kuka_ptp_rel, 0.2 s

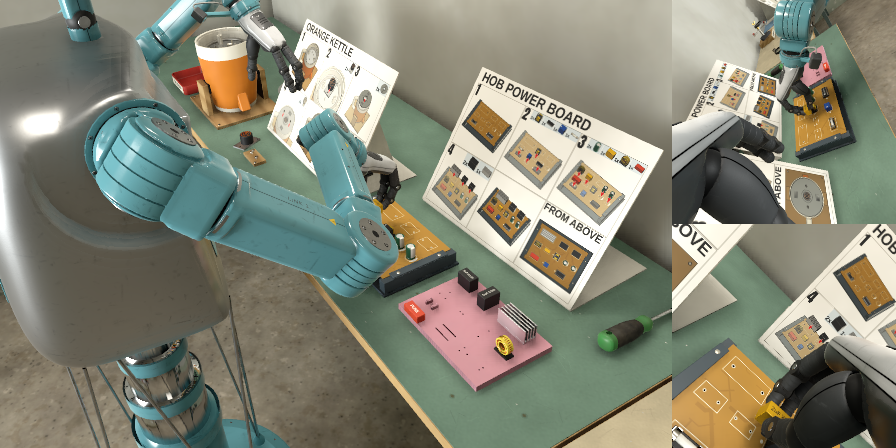R joints 52 13 -70 99 14 -89 69, 480 -1 90, 0 1 -100, 100 3 0, 7, tips 15 36 124, 23 59 125, 6 59 125. L joints 35 52 -6 116 88 -96 -27, 413 285 263, 0 0 -100, -42 91 0, 96, tips 15 12 123, 21 -106 124, 4 -106 125. Torso joints 346. Base. Camera -37 -891 808, 35 72 -60, 87 -48 -8

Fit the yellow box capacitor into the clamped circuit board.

R: PTP_REL {A1 -1.12, A2 -1.36, A3 -0.85, A4 -2.83, A5 -2.02, A6 1.44, A7 1.30}
R: GRIP(0.0)
L: PTP_REL {A1 -0.05, A2 0.02, A3 0.05, A4 -0.02, A5 0.03, A6 0.01, A7 -0.04}
